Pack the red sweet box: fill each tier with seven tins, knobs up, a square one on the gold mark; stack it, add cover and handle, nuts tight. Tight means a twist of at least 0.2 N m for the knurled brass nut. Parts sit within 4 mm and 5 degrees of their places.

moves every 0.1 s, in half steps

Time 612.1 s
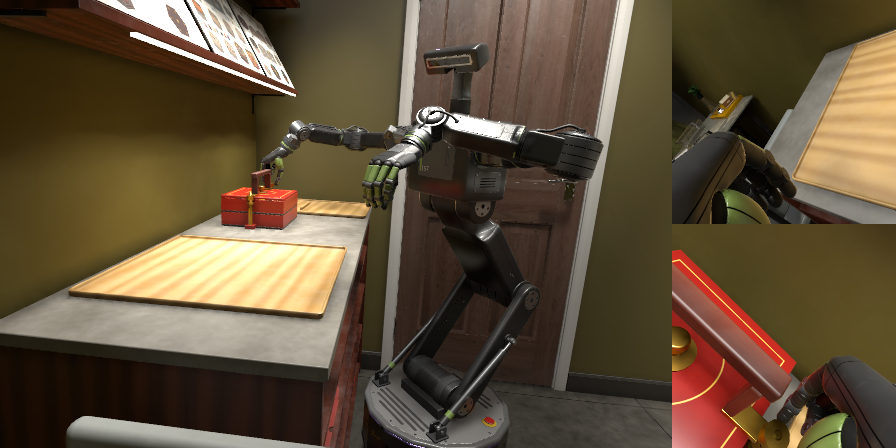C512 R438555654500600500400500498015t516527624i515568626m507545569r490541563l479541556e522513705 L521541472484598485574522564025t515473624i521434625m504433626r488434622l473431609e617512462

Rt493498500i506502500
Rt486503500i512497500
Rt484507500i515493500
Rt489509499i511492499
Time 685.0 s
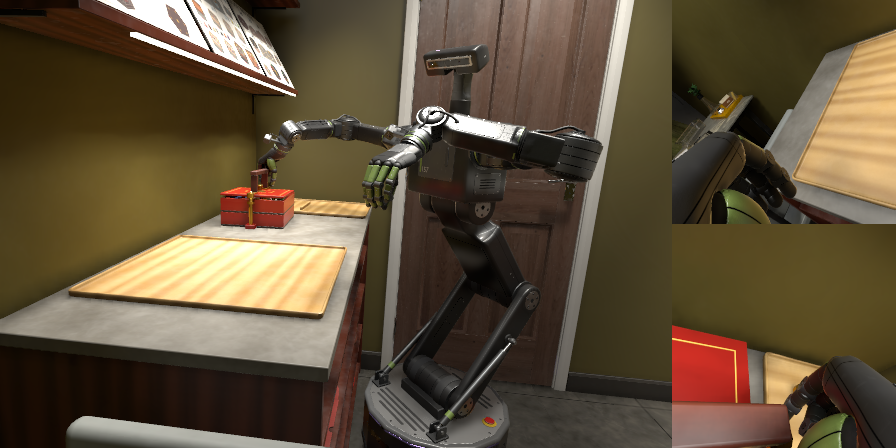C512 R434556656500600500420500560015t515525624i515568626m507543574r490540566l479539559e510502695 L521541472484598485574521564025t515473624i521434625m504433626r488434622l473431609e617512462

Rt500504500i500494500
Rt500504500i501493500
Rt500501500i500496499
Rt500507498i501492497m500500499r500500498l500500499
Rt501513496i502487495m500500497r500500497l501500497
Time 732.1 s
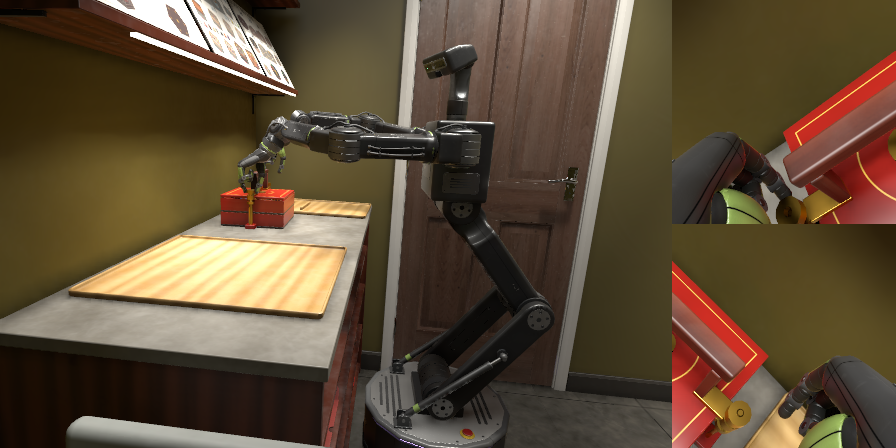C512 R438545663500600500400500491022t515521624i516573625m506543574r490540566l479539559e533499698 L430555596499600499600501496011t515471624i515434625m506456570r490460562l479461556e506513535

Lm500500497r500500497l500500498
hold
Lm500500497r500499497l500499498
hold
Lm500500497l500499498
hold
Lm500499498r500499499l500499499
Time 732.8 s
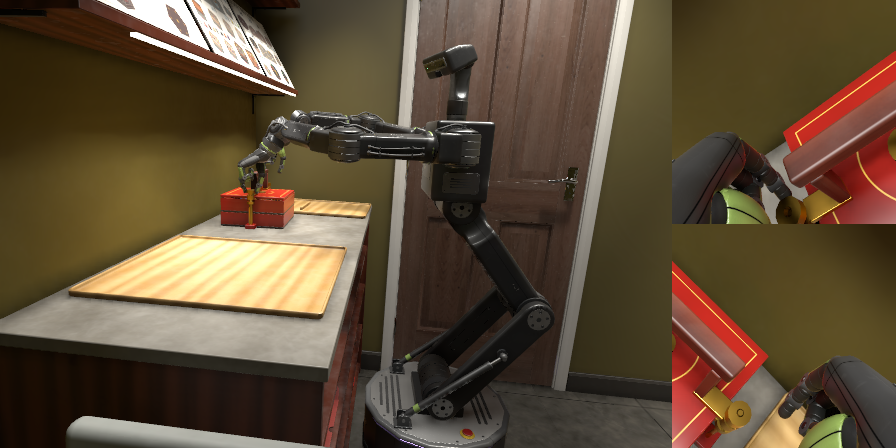C512 R438545663500600500400500491022t515521624i516573625m506543574r490540566l479539559e533499698 L430555596499600499600501496011t515471624i515434625m507456563r490459557l478459551e506513535

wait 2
Lt501496499i501504499m500501502r500501501l500501501
Lt500504500i500496500m500501503r500501503l500501502
Lt500505500i500495500m500501503
Lm500500503r500500503l501500502
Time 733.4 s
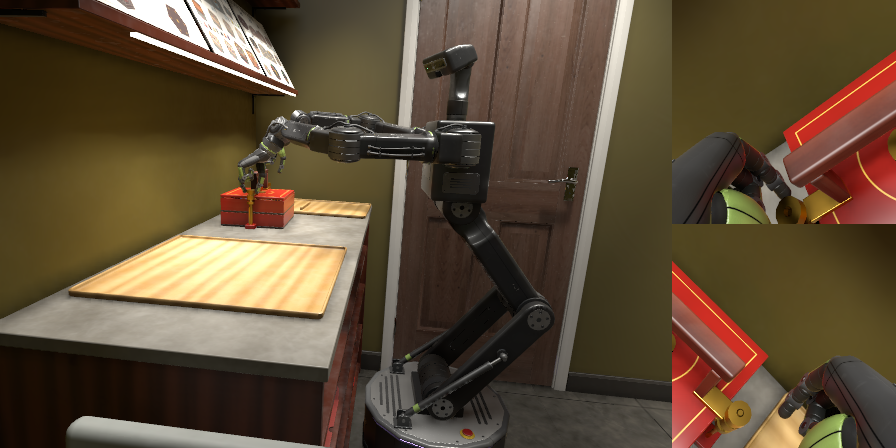C512 R438545663500600500400500491022t515521624i516573625m506543574r490540566l479539559e533499698 L430555596499600499600501496015t515474624i515431625m507456566r491460559l478460553e506513535

Ll501500502
Lm500500502r500500502
Lt500499500i500502500
Lt500495499i500505499m500500502r500501502l500500501
Lt501489499i501511499
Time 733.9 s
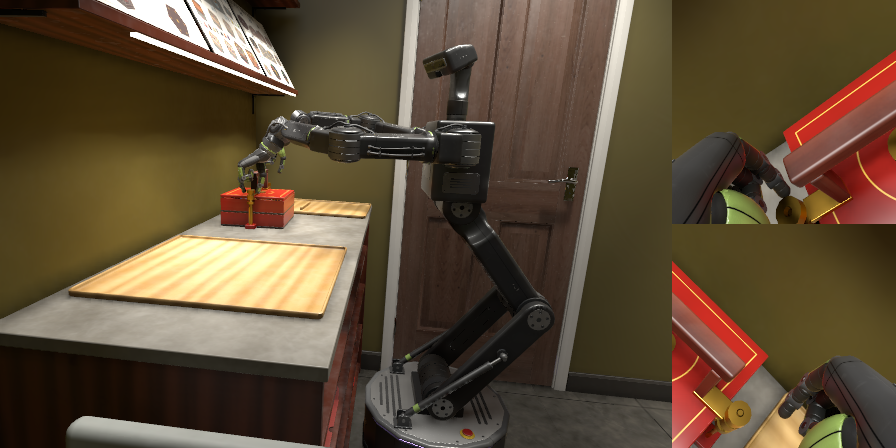C512 R438545663500600500400500491022t515521624i516573625m506543574r490540566l479539559e533499698 L430555596499600499600501496016t515474624i515431625m507456568r491460562l479460555e506513535

Lt500487498i501513498
Lt498489498i502511498
Lt497490498l500501501
Lt497489497i504511497m500500501
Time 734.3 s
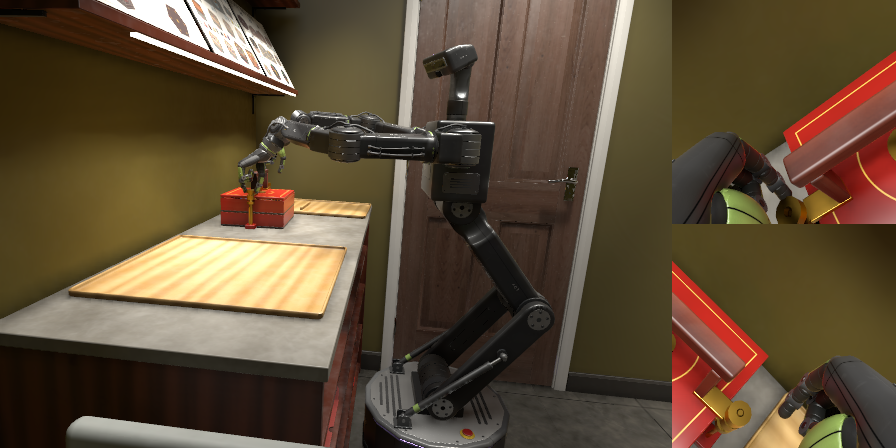C512 R438545663500600500400500491022t515521624i516573625m506543574r490540566l479539559e533499698 L430555596499600499600501496010t514470624i516434626m507456569r491460563l479460556e506513535

Lt496489498i504511497
Lt496488498i505512497r500500501
Lt497487498i505512497
Lt498486498i504513497
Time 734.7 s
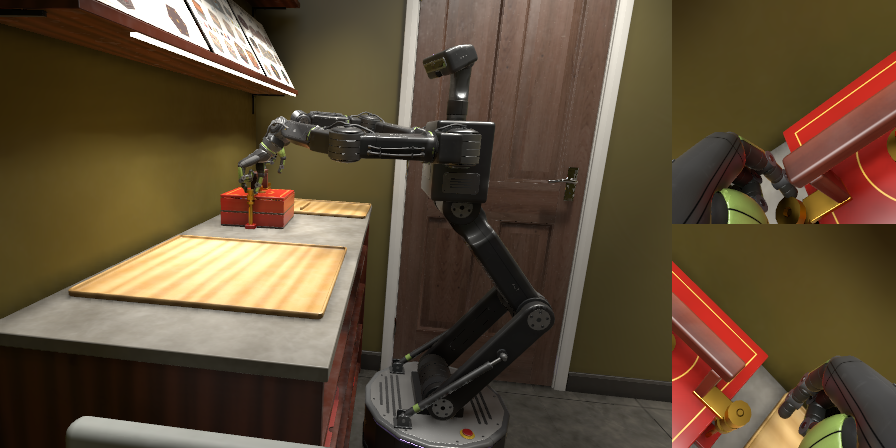C512 R438545663500600500400500491022t515521624i516573625m506543574r490540566l479539559e533499698 L430555596499600499600501496007t507469625i523436625m507456570r491461563l479461556e506513535

Lt499486498
L502498498i500512497
Lt497499500i503501500
Lt496502500i505498500
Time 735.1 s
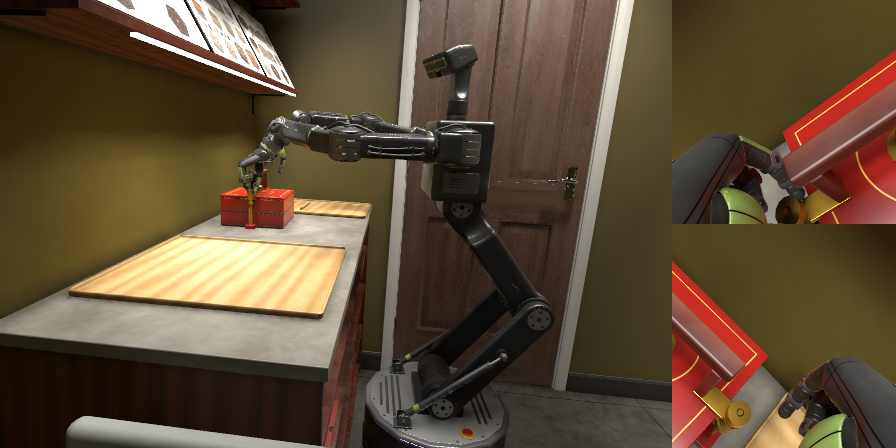C512 R438545663500600500400500491022t515521624i516573625m506543574r490540566l479539559e533499698 L430555596499600499600501496002t502465624i528441625m507456570r491461563l479461556e506513535

Lt496503500i504496500
Lt500505500i499494500
Lt507507500i492492500
Lt514508500i487493500
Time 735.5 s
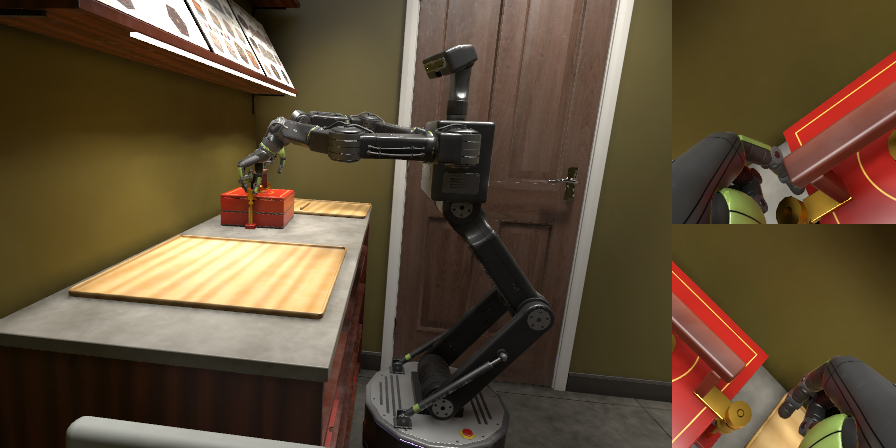C512 R438545663500600500400500491022t515521624i516573625m506543574r490540566l479539559e533499698 L430555596499600499600501496008t499469625i530436625m507456570r491461563l479461556e506513535

Lt515506500i487495500
Lt510500500i491501500
Lt505493499i497508499
Lt502487498i500513498
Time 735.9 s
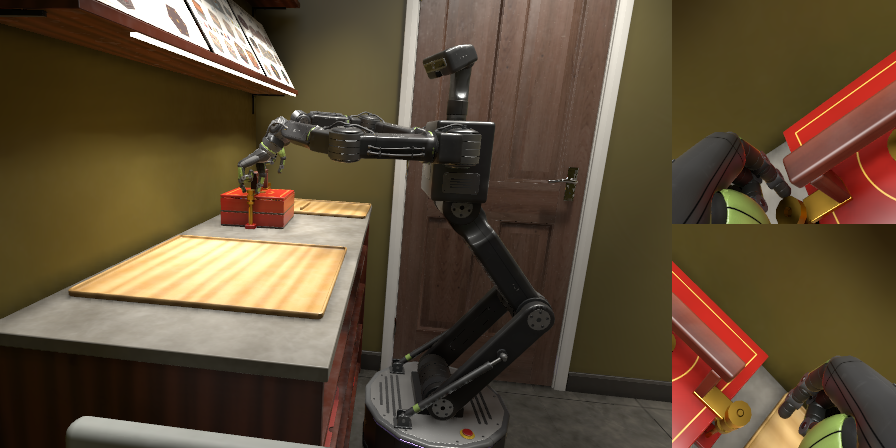C512 R438545663500600500400500491022t515521624i516573625m506543574r490540566l479539559e533499698 L430555596499600499600501496014t515473625i515432625m507456570r491461563l479461556e506513535

Lt498488498i501512498
Li502510498
Lt497490497
Lt497489497i504510497
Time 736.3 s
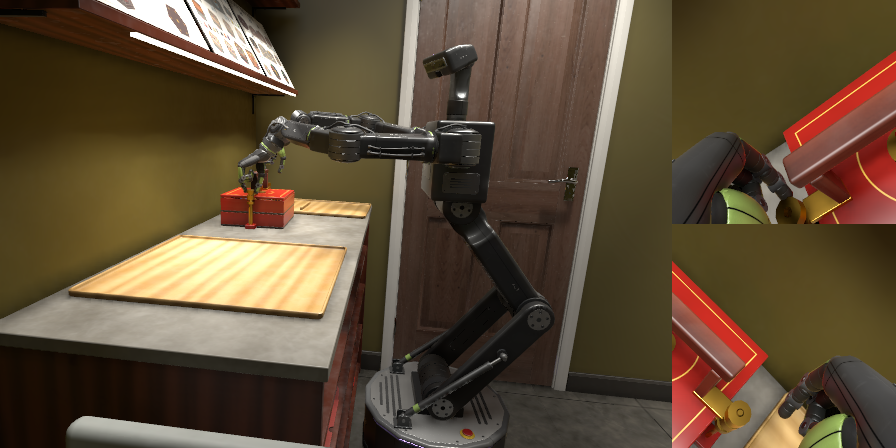C512 R438545663500600500400500491022t515521624i516573625m506543574r490540566l479539559e533499698 L430555596499600499600501496010t514470625i516435626m507456570r491461563l479461556e506513535

Lt496488497i504511497
Lt496487498i505512497
Lt496486498i504512497
Lt498486498i503512497
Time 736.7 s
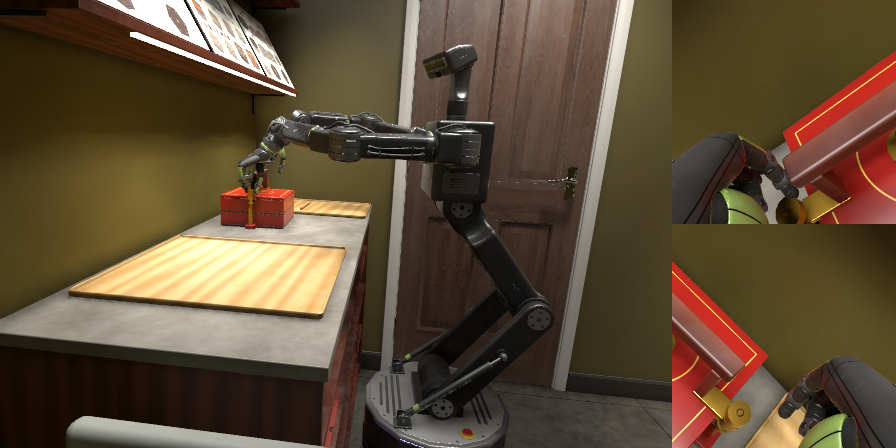C512 R438545663500600500400500491022t515521624i516573625m506543574r490540566l479539559e533499698 L430555596499600499600501496007t507468625i523437625m507456570r491461563l479461556e506513535

Lt499486498i501512497
Lt496497500i503502500
Lt495500500i504499500
Lt496502500i505497500
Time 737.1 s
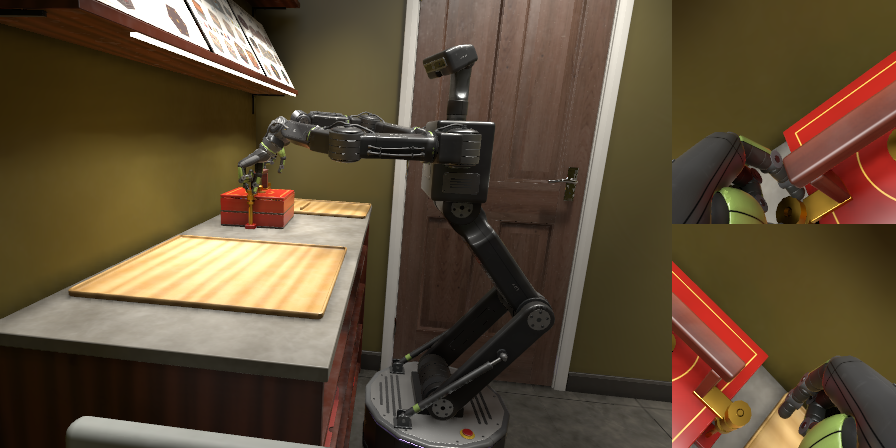C512 R438545663500600500400500491022t515521624i516573625m506543574r490540566l479539559e533499698 L430555596499600499600501496003t500466625i529440625m507456570r491461563l479461556e506513535

Lt499503500i502496500
Lt505506500i496493500
Lt512508500i489493500
Lt515507500i485494500
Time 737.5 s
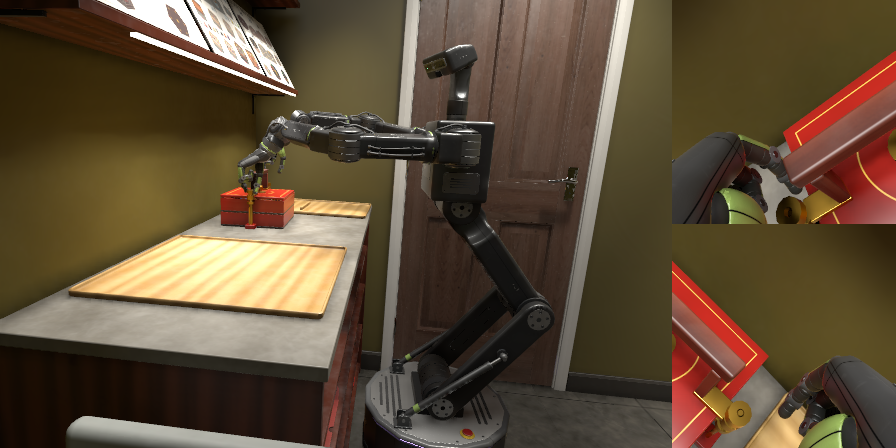C512 R438545663500600500400500491022t515521624i516573625m506543574r490540566l479539559e533499698 L430555596499600499600501496012t504471625i526433625m507456570r491461563l479461556e506513535

Lt512503499i489499500
Lt506496499i494505499
Lt502490498i499511498
Lt501487498i501512498
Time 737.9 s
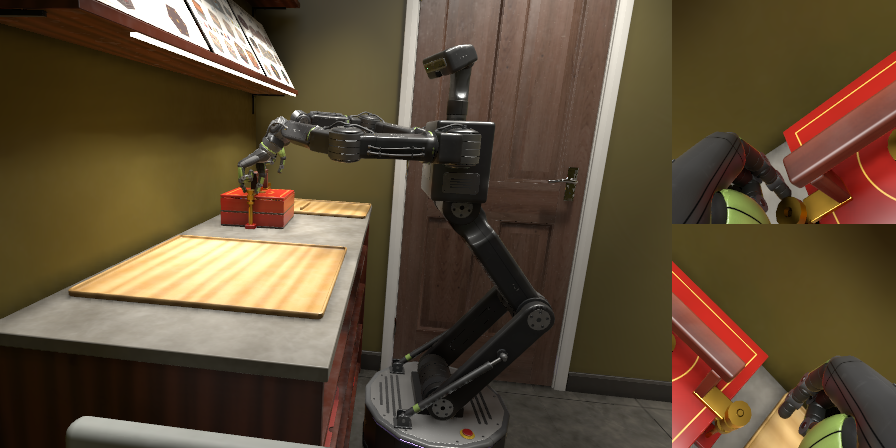C512 R438545663500600500400500491022t515521624i516573625m506543574r490540566l479539559e533499698 L430555596499600499600501496013t515472624i515433625m507456570r491461563l479461556e506513535

Lt499490498i502510498
Lt498490498i503510498
Lt497490498i504510498
Lt496489497i504511497
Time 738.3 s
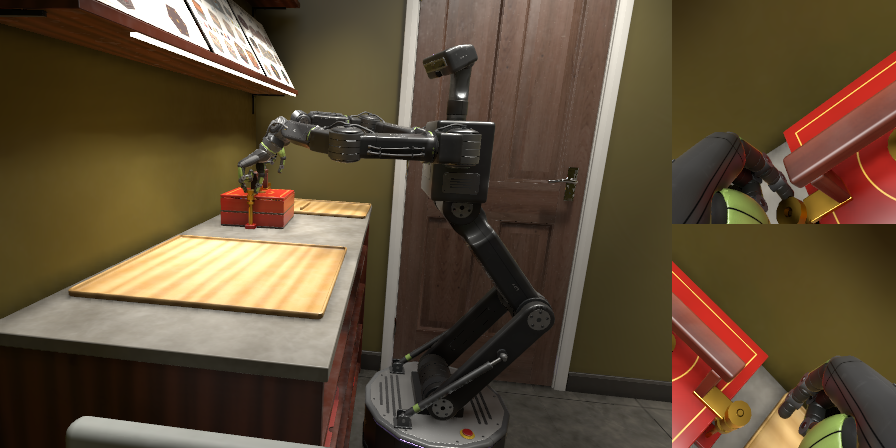C512 R438545663500600500400500491022t515521624i516573625m506543574r490540566l479539559e533499698 L430555596499600499600501496010t512470625i518435626m507456570r491461563l479461556e506513535

Lt496488498i505511497
Lt496487498i504512497
Lt497486498i503512497
Lt499486498i501512497
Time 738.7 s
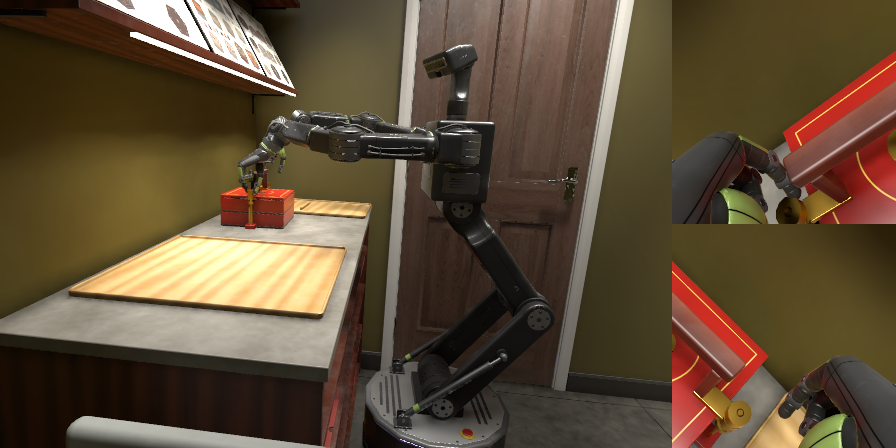C512 R438545663500600500400500491022t515521624i516573625m506543574r490540566l479539559e533499698 L430555596499600499600501496005t504467625i525438625m507456570r491461563l479461556e506513535

Lt501486498i500512497
Lt497498500i504501500
Lt495501500i505498500
Lt497503500i504496500
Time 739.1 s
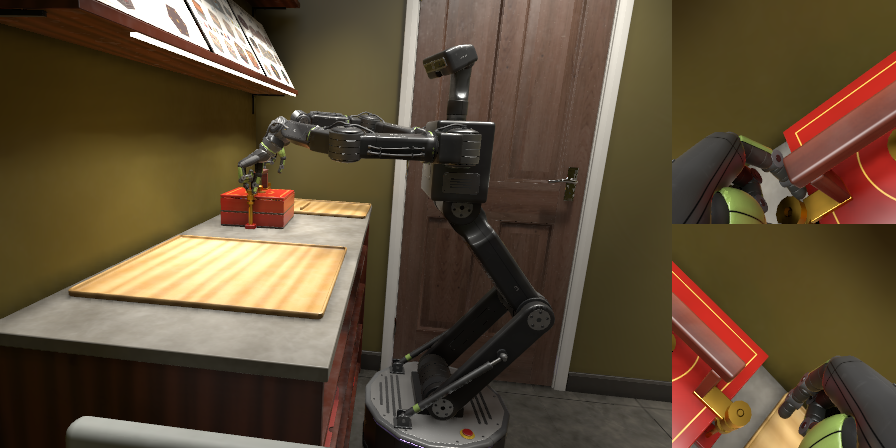C512 R438545663500600500400500491022t515521624i516573625m506543574r490540566l479539559e533499698 L430555596499600499600501496004t499466625i531439625m507456570r491461563l479461556e506513535

Lt502506500i498494500
Lt509508500i491492500
Lt515508500i486493500
Lt513504500i487496500
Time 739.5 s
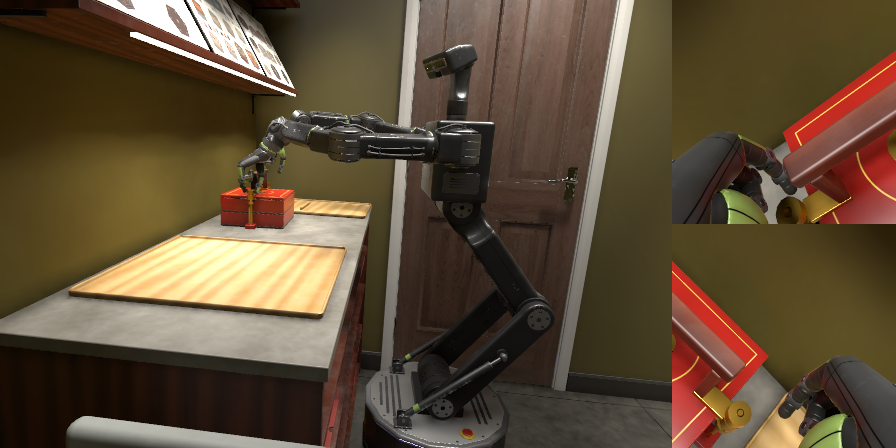C512 R438545663500600500400500491022t515521624i516573625m506543574r490540566l479539559e533499698 L430555596499600499600501496016t510474625i520431625m507456570r491461563l479461556e506513535

Lt508498499i492502499
Lt504491498i498509499
Lt502488498i501513498
Lt499489498i502511498
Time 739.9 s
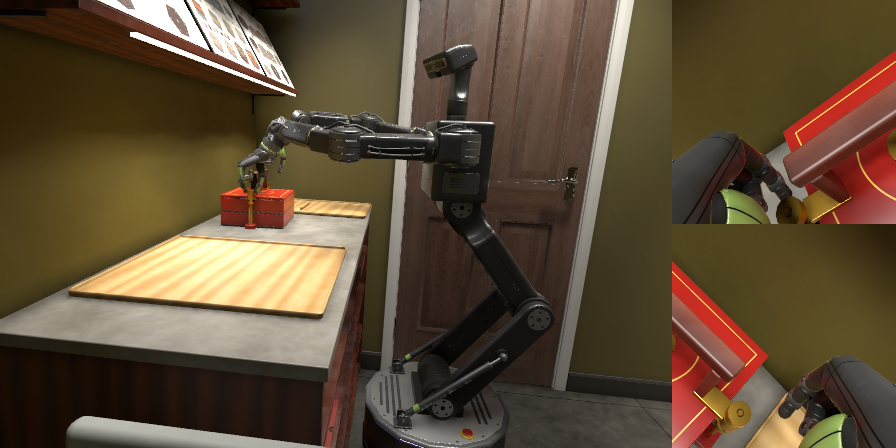C512 R438545663500600500400500491022t515521624i516573625m506543574r490540566l479539559e533499698 L430555596499600499600501496010t515471624i516435625m507456570r491461563l479461556e506513535

Lt498490498i502510498
Lt498490498i503510498
Lt497489497i504511497
Lt496488498i504511497
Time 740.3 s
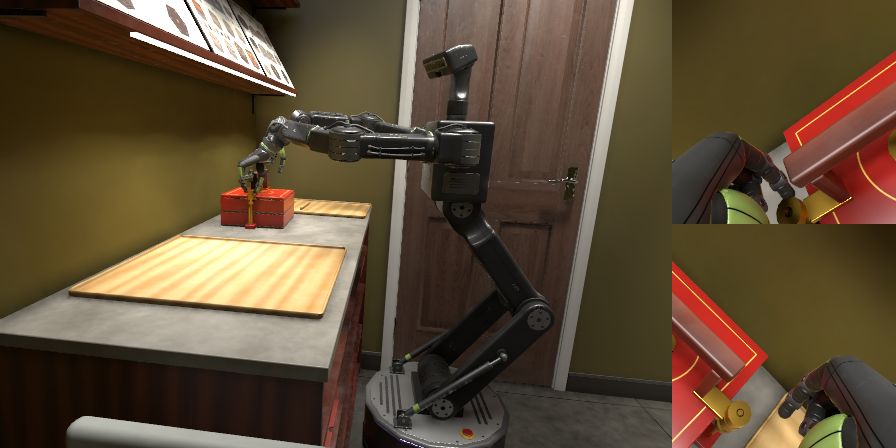C512 R438545663500600500400500491022t515521624i516573625m506543574r490540566l479539559e533499698 L430555596499600499600501496010t512470624i519435625m507456570r491461563l479461556e506513535

Lt496487498i504512497
Lt497486498i504512497
Lt498485498i502512497
Li501512497
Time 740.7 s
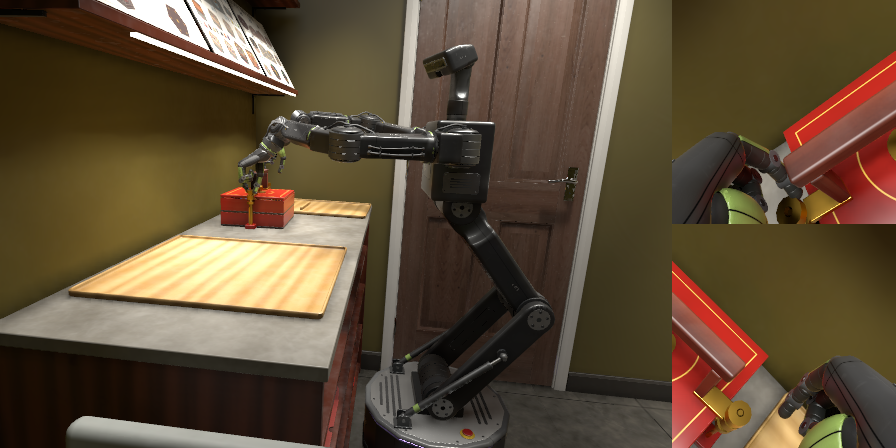C512 R438545663500600500400500491022t515521624i516573625m506543574r490540566l479539559e533499698 L430555596499600499600501496004t503466625i526439625m507456570r491461563l479461556e506513535

Lt497497500i503502500
Lt495501500i504499500
Li504497500
Lt500504500i501495500
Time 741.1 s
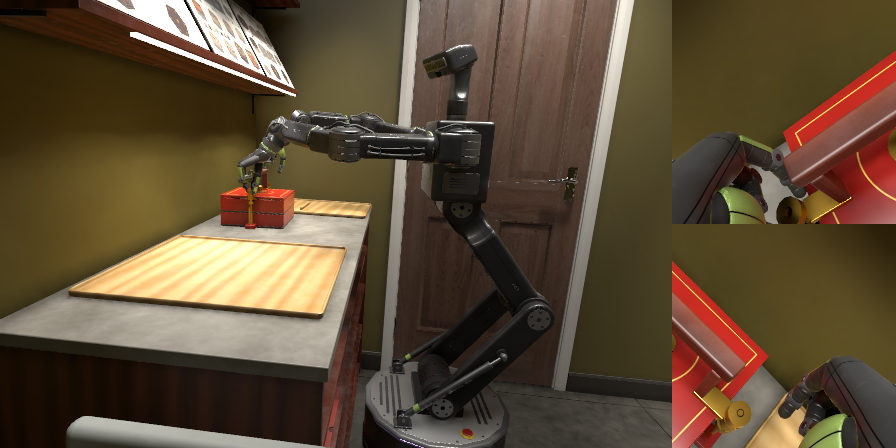C512 R438545663500600500400500491022t515521624i516573625m506543574r490540566l479539559e533499698 L430555596499600499600501496005t498467625i531438625m507456570r491461563l479461556e506513535

Lt506507500i494493500
Lt513508500i488492500
Lt515507499i486494500
Lt511501499i490499500
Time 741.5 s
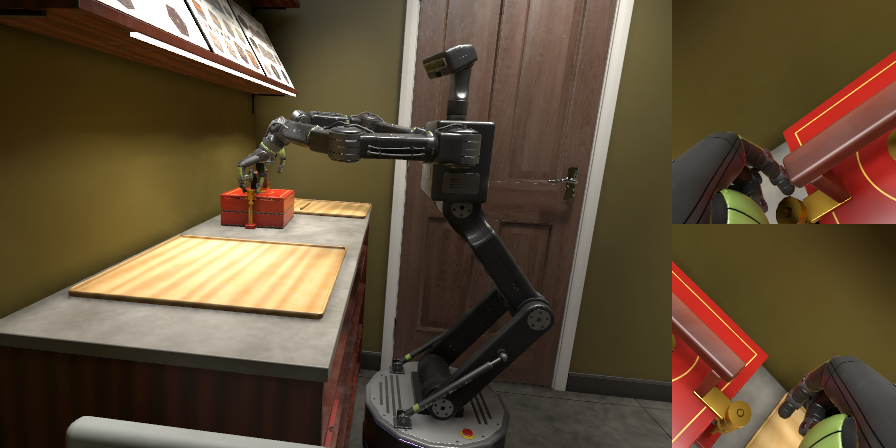C512 R438545663500600500400500491022t515521624i516573625m506543574r490540566l479539559e533499698 L430555596499600499600501496017t513474625i518430625m507456570r491461563l479461556e506513535

Lt505494499i495506499
Lt502488498i500512498
Lt501488498i501513498
Lt498490498i502511498
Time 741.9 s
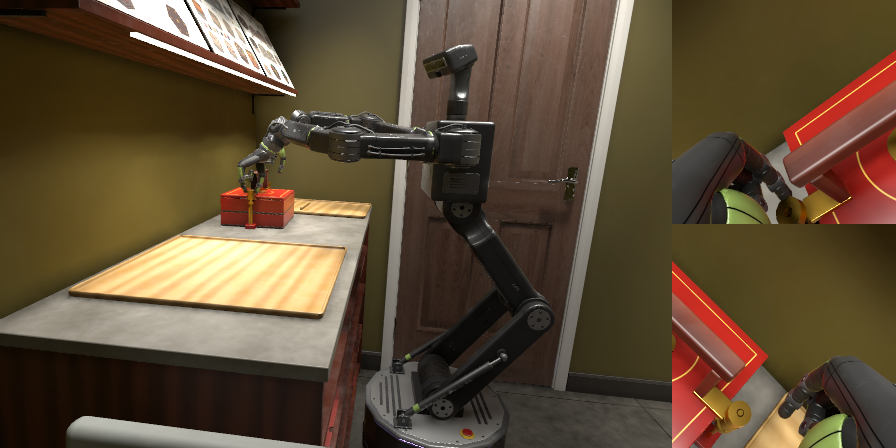C512 R438545663500600500400500491022t515521624i516573625m506543574r490540566l479539559e533499698 L430555596499600499600501496010t515470624i515435625m507456570r491461563l479461556e506513535

Lt497490498
Li504510497
Lt496488498i505511497
Lt495487498i505511497
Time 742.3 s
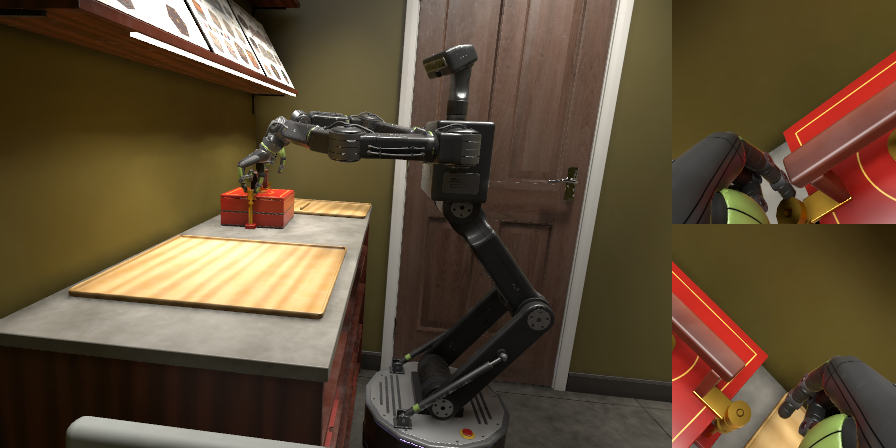C512 R438545663500600500400500491022t515521624i516573625m506543574r490540566l479539559e533499698 L430555596499600499600501496009t510470625i520436625m507456570r491461563l479461556e506513535

Lt496486498i504512497
Lt498486498i503512497
Lt500486498i502513497
hold
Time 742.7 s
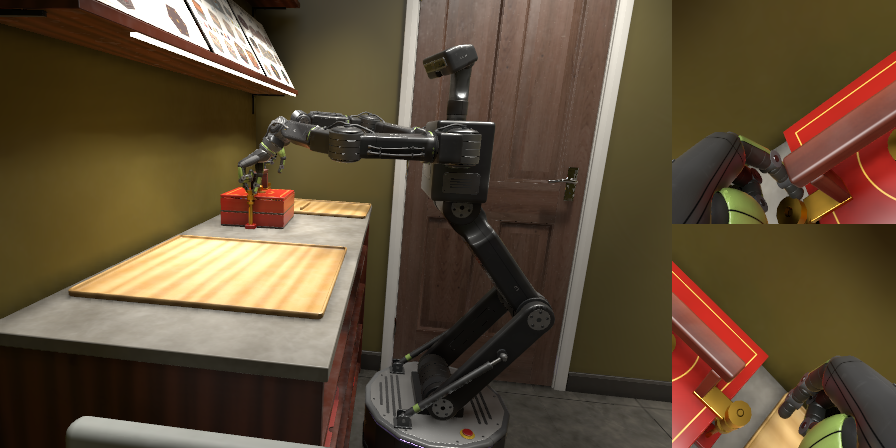C512 R438545663500600500400500491022t515521624i516573625m506543574r490540566l479539559e533499698 L430555596499600499600501496003t503466625i528440625m507456570r491461563l479461556e506513535

Lt496499499i503500500
Lt495502500i504497500
Lt497503500i503495500
Lt503506500i497493500
